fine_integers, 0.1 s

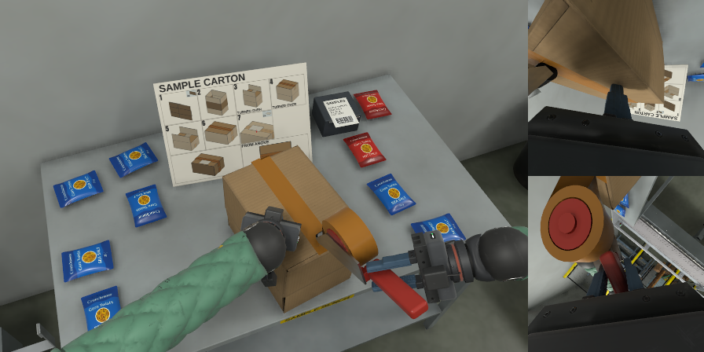R 486 57 357, 35 86 -38, -63 -9 -77, 29. L 716 139 249, 57 -43 -69, 61 80 0, 0. Base. Camera 240 385 1110, 55 -25 -80, -39 -92 2
48629,5667,35654,-17345,9099,1337,2876,71599,13902,24866,7576,22353,-3152,0,0,0,0

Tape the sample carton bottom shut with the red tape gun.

48664,5621,34121,-17483,9455,1636,0,71547,13907,24336,7587,22447,-3137,44,10,-1,-1
